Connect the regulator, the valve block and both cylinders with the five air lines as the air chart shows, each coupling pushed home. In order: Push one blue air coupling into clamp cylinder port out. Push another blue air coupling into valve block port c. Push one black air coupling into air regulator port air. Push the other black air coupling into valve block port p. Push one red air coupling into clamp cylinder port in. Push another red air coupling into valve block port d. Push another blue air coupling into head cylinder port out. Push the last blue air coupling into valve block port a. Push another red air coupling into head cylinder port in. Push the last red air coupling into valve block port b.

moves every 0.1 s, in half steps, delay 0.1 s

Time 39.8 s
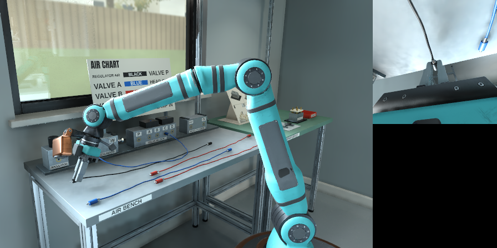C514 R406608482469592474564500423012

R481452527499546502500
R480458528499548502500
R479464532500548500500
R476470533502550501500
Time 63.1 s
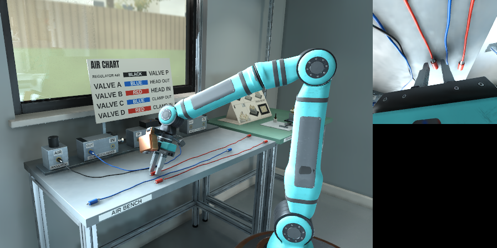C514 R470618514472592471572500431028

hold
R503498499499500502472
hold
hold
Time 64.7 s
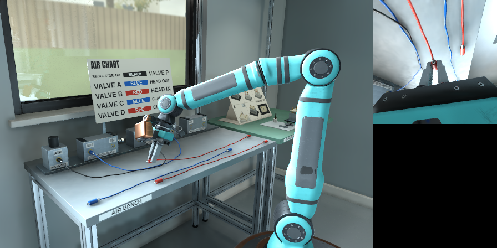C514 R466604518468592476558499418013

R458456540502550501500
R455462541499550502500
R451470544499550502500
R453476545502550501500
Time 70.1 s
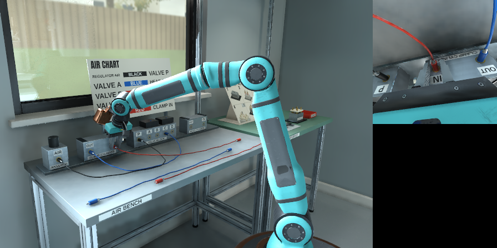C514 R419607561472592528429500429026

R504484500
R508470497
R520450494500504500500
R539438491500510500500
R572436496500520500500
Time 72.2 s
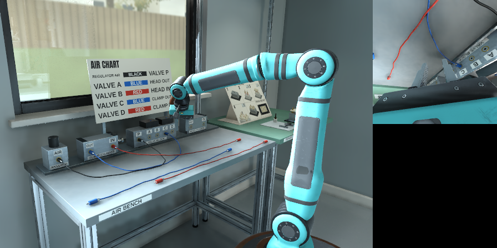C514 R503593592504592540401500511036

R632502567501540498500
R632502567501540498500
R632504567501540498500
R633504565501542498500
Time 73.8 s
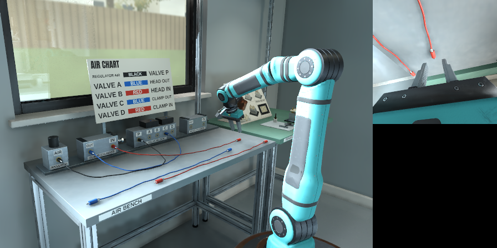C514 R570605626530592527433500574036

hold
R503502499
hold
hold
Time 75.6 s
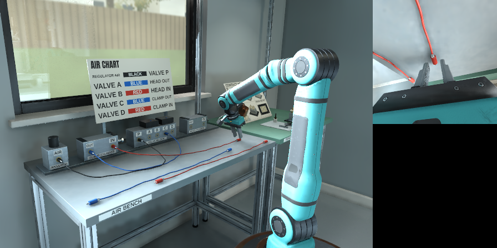C514 R572616627531591526434500576028

R501520498
R501512498
hold
hold
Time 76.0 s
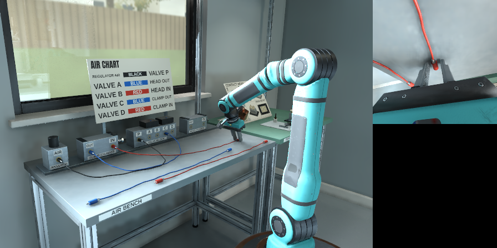C514 R572618627531591526434500575028

hold
R501498498500500500472
hold
hold
hold
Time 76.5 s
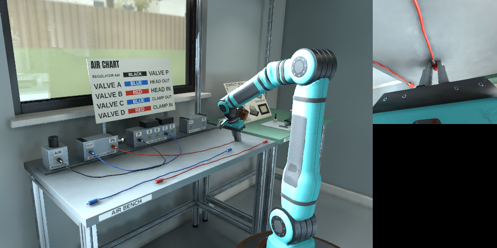C514 R572618627531591526434500575013

hold
hold
R501484498
R499468497
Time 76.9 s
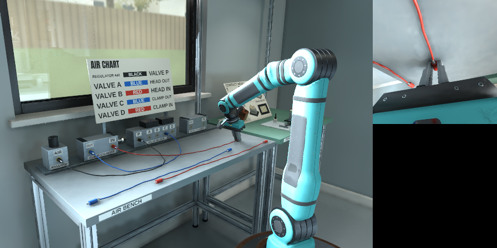C514 R572617627531591526434500575013

R491446496502494501500
R478430494500486500500
R461422493500472500500
R445424490500462500500
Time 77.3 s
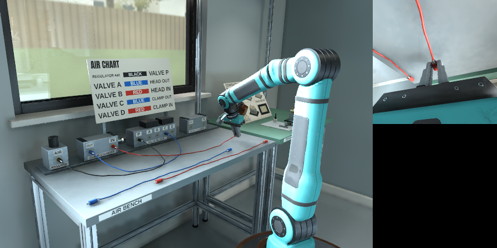C514 R569608627529591528430500571013

R432434489500454500500
R424444487502450501500
R416458486501448503500
R414468485499448502500
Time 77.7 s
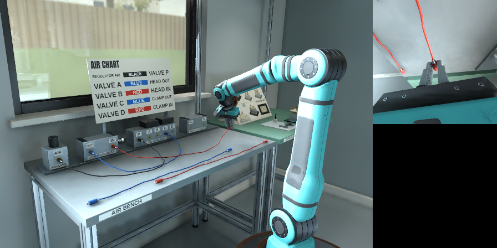C514 R556598625519591536412500547013

R410476485499448502500
R408484484500448500500
R406488485502450501500
R404492485501450503500
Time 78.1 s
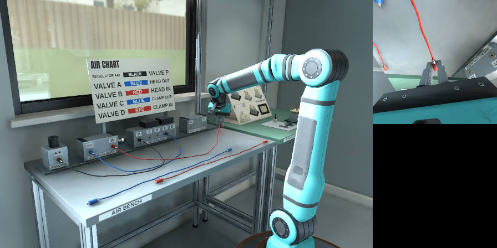C514 R543596623510591540403501523013

R404494485499448502500
R404496485499448502500
R402498484499448502500
R403500486499448502500
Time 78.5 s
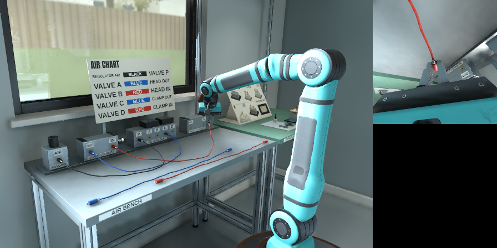C514 R525595620497591540400501491013

R403502486499448502500
R405504487501448503500
R405508487501448503500
R407512488499448502500
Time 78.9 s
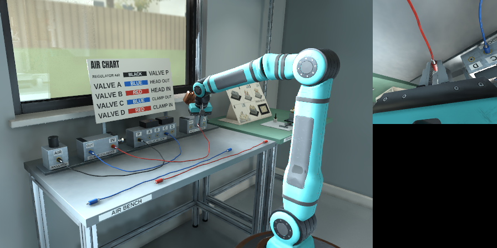C514 R510596618485591538407501463013

R412520490499450502500
R417526493499452502500
R428534498499456502500
R437538502499462502500
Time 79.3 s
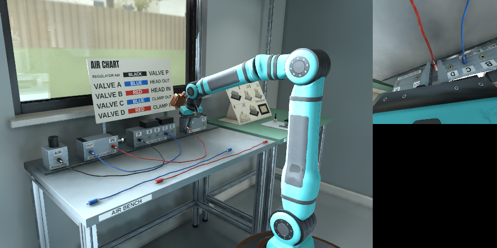C514 R498600618477591533418501442013

R448538507499468502500
R456534510499476502500
R466524511500484500500
R477516512
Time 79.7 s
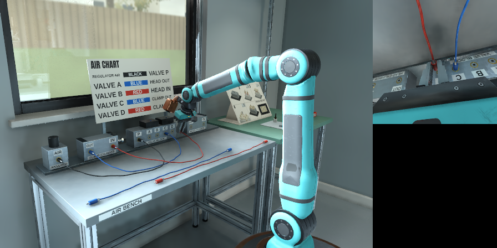C514 R489606619472592529429500430013

R487508509
hold
hold
hold
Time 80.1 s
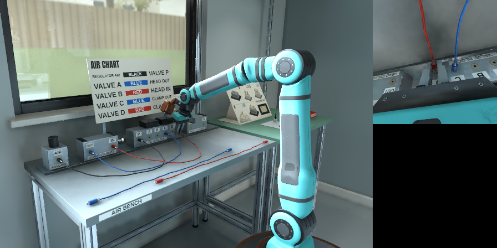C514 R488607620472592529429500429013

hold
R495498506
R490498513
R486498516
R487498514
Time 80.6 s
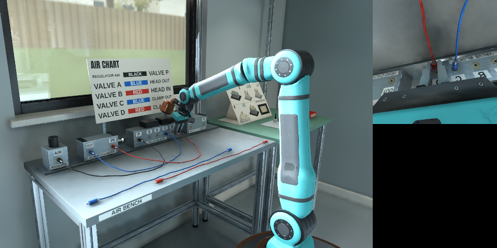C514 R487607622472592529429500429013

R489498510
R490498508
R489496510
R488498512
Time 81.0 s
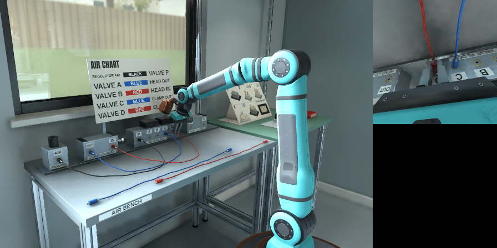C514 R485607624472592528429500429013

R487498514
R487498514
R484498515503500503500
R488498512
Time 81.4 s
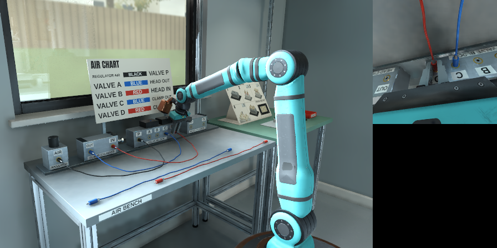C514 R484607625473592528429500429013

hold
hold
R497498503
R503498497
R504498495
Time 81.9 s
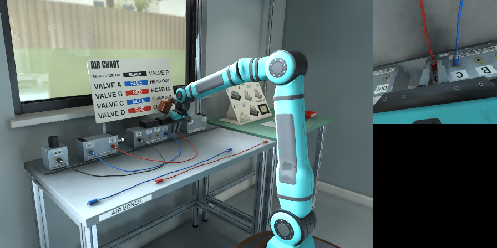C514 R484607625472592528429500429013

hold
hold
hold
R503496497500500500513
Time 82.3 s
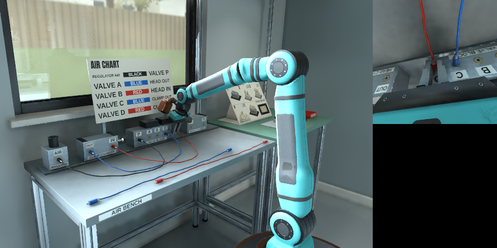C514 R484607625471591529429500429013

hold
hold
hold
R501498498
hold
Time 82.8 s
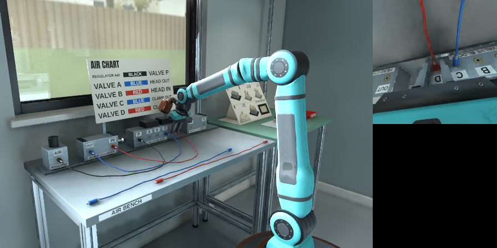C514 R484607625471591529429500429026

hold
R502484496
R505470494
R516452490500506500500
R528442482500514500500
R544440476500528500500
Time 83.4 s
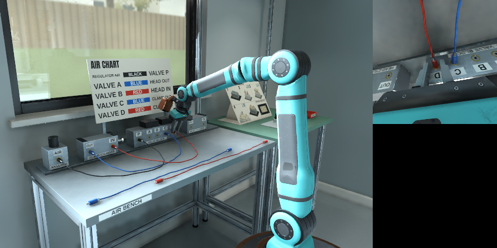C514 R486603624472591529428500430026

R556444469500538500500
R568456463500544500500
R573468461500548500510
R576478458500548500500
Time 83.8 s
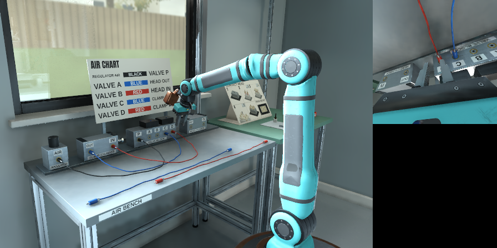C514 R494595619478591534416500446026

R576484458501548498500
R578490454501548498500
R578492454501548498500
R579494453500550500500
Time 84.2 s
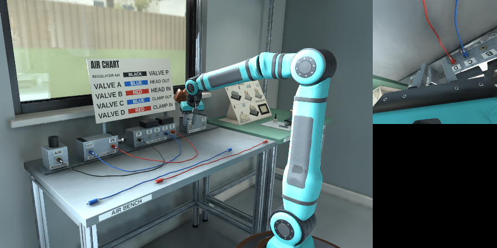C514 R507592612488591539404500471036

R578494454500550500500
R579498453500550500500
R580498455499548497500
R581502453499548497500
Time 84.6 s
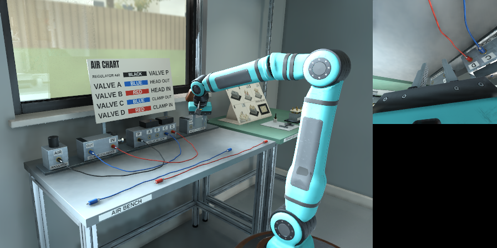C514 R519592605499591541400499499036

R578502454500548500500
R576506454500548500500
R576508454500548500500
R574514453499548497500
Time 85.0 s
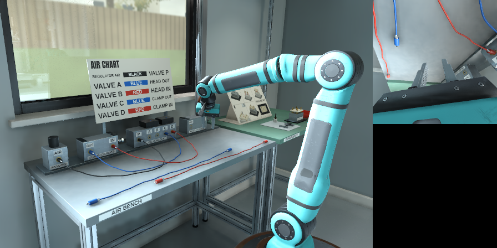C514 R532593598509591540403499525036

R572518454499550497500
R566526456499548497500
R561534458500546500500
R553538461500542500500
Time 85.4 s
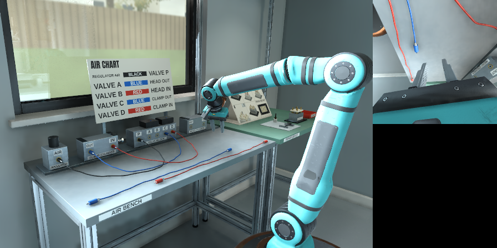C514 R543596591520591535414500550036

R546538466500538500500
R538538474498530499500
R532536484498524499500
R526528492
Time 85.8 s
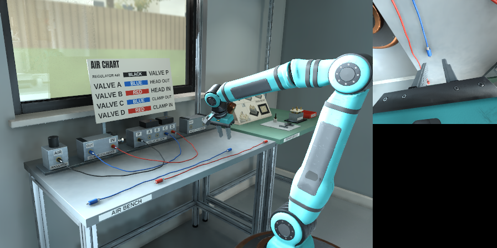C514 R551604585527591530427500568036

R518520499500508500500
R511512501500504500500
hold
hold
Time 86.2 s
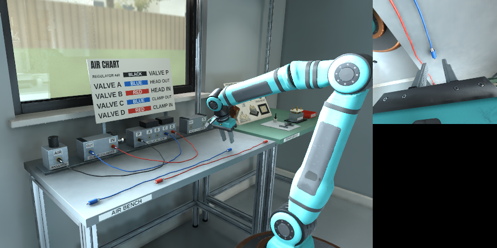C514 R553606585528591529429500571036

hold
hold
R504516502500498500483
R507534503
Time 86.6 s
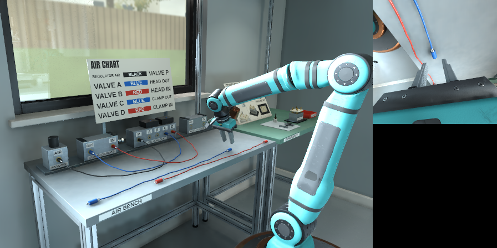C514 R553607585528591529429500571023

R507548503
R505548502500498500500
R504542500
R503532499
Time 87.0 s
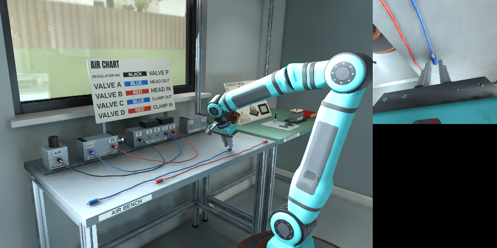C514 R554615586528591529429500570019

R501520498
R501512498
hold
hold
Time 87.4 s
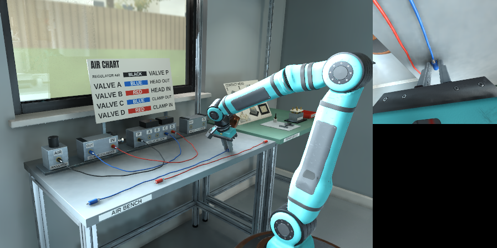C514 R554618586528591529428500570019

hold
R502498501500500500481
hold
hold
R501498498
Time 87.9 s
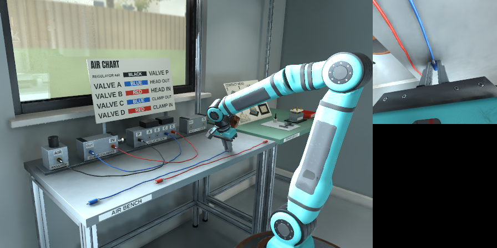C514 R554618586528591529428500570012

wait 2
R501486498
R500472500500498500500
R498450505500494500500
R492434514500486500500
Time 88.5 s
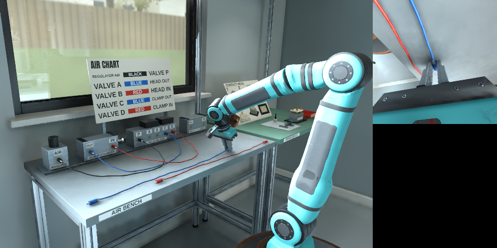C514 R554616586528591529428500569012

R483426527502474501500
R475428539502464501500
R469436549502456501500
R466446555500454500500
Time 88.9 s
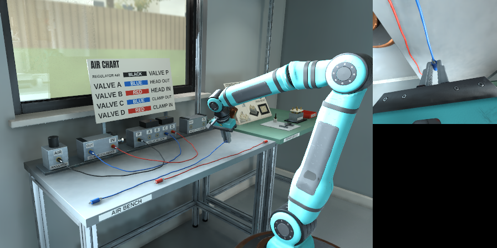C514 R551605591524591533419500558012

R463456558500452500500
R461464561502452501500
R460474563502452501500
R458480567502452501500
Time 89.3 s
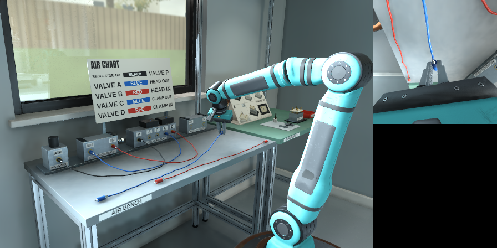C514 R544597602513592538405500531012

R458486569502452501500
R458486569502450501500
R455492570502450501500
R455492570502452501500
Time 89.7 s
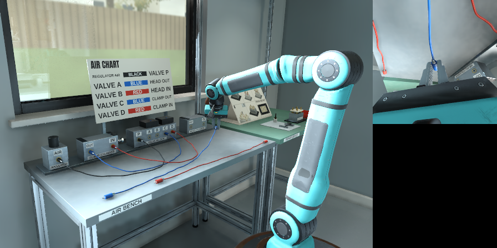C514 R537596613502591540400500504012

R455498570502452501500
R457498570502452501500
R457502570501452503500
R455502570499452502500
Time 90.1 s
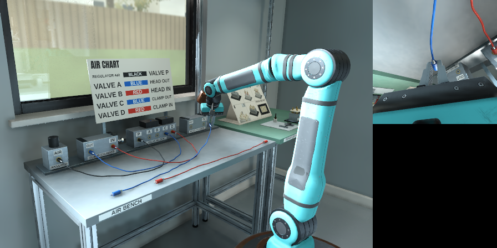C514 R530596623493591540402501480012

R456508568500452500500
R457510566502452501500
R461518561502452501500
R463524556502454501500
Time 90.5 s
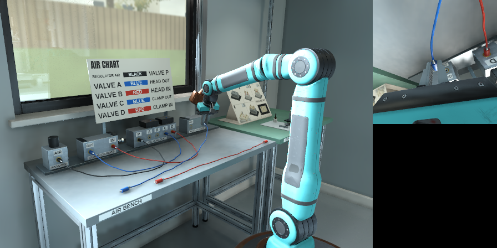C514 R523597634482592536411500455012

R469532549502458501500
R472536542499464502500
R475536535499470502500
R476532529500478500500
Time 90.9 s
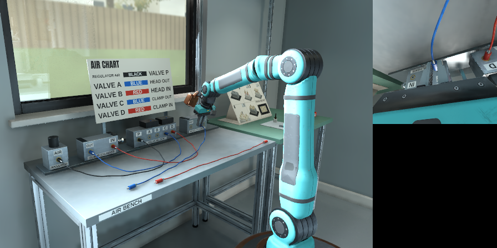C514 R517603642474591531423500436012

R480524524500486500500
R484514517
R491508511
hold
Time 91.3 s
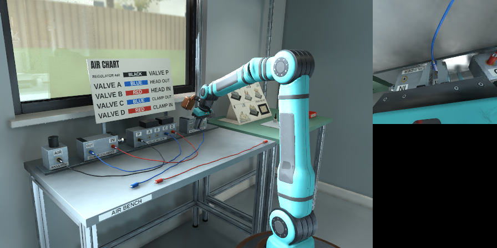C514 R514607646472592529429500430012

hold
R499498497
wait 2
R495496502
R490496507
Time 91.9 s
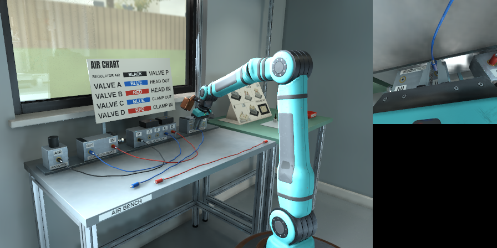C514 R514608647472591529429500430012

R487496509
R487498509
R487498509
R489498510
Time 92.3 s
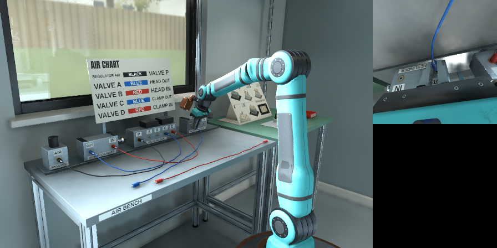C514 R511608649472592529429500430012

R489496510
R486496511
R485496513
R485496513
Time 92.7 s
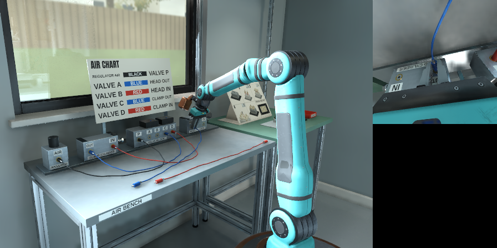C514 R510607650472592528429500430012

R485496513
R486496511
hold
R489498510505500504500
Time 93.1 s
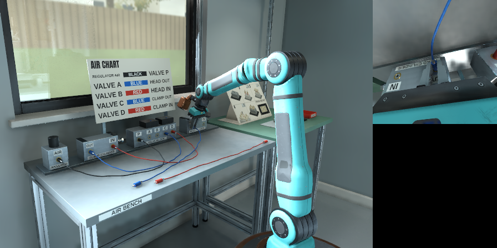C514 R509607651473593527429500430012

hold
hold
R490496508
hold
R494496504
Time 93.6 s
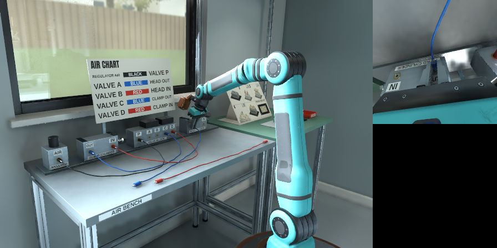C514 R509608651473592527429500430012

R499496497
R502496495
hold
R502496495
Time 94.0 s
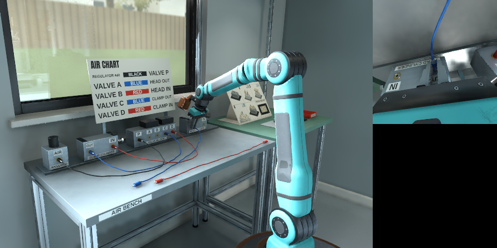C514 R509608651472591529429500430012

hold
hold
R502496495500500500513
hold
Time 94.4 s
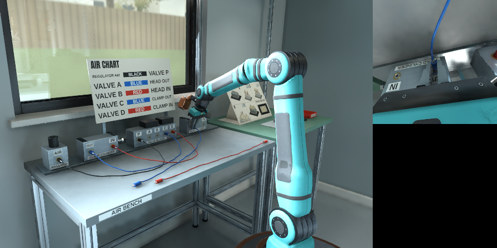C514 R509608651471591529429500430025

hold
hold
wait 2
R502484496
R503470493500498500500
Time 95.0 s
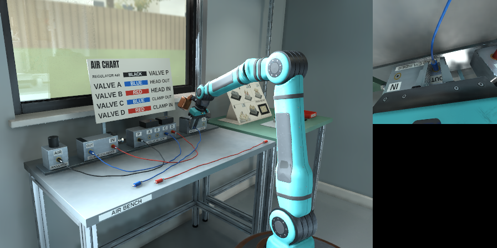C514 R510607651471591529429500430025

R506452478500494500500
R508440459500488500500
R505438427500478500500
R498442398500470500500
